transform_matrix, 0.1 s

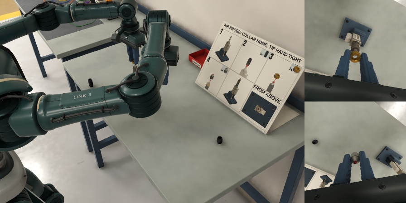R 520 -230 258, 0 0 -100, -57 82 0, 18. L 577 -2 217, 0 0 -100, 0 100 0, 21. Base. Camera -33 -880 850, 48 62 -62, 75 -66 -7
right matrix: -0.820 -0.572 -0.003 0.520 -0.572 0.820 0.002 -0.230 0.001 0.004 -1.000 0.258; gripper: 0.018
left matrix: -1.000 0.000 -0.004 0.577 0.000 1.000 0.001 -0.002 0.004 0.001 -1.000 0.217; gripper: 0.021
base: 0.000 0.000 0.000

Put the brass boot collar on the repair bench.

right gripper: 0.000
left matrix: -1.000 0.001 -0.005 0.577 0.001 1.000 0.001 -0.002 0.005 0.001 -1.000 0.219; gripper: 0.000
